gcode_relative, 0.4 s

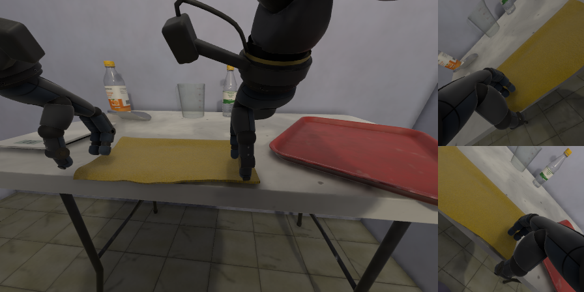R 482 -5 47, -16 -1 -99, 99 6 -16, 60, tips 17 2 105, 26 78 107, 7 78 107. L 473 254 49, -16 0 -99, -99 -6 16, 45, tips 17 -10 105, 26 -70 107, 7 -70 107. Head 6 24. Camera 281 10 157, 91 9 -41, 10 -99 0

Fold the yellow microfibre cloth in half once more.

T1 G91 G1 X17.7 Y-25.3 Z34.5 A0.5 B-0.7 C5.3 S60.3
T2 G91 G1 X17.4 Y-22.8 Z30.8 A-0.4 B-0.1 C-6.5 S44.5
